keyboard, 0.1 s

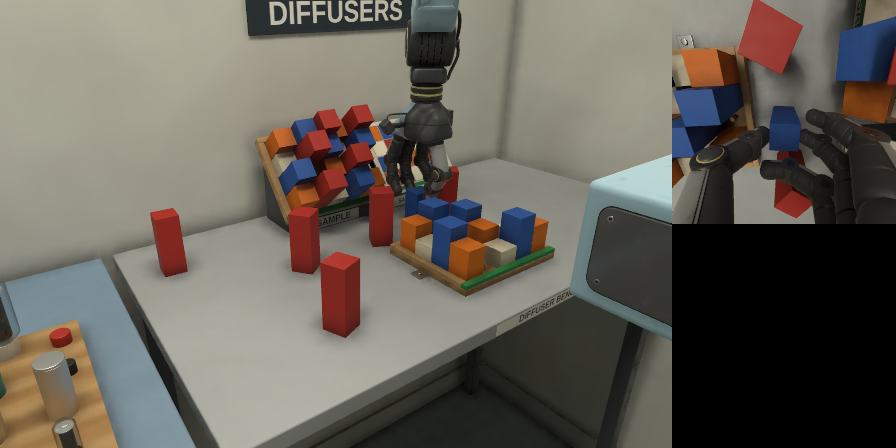R 164 337 947, -1 100 2, -48 -2 88, 35, tips 0 -30 177, 30 37 178, 0 29 179, -30 -17 149. Base. Camera 1286, -1 40 92, 100 2 0

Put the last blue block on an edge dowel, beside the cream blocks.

> x15
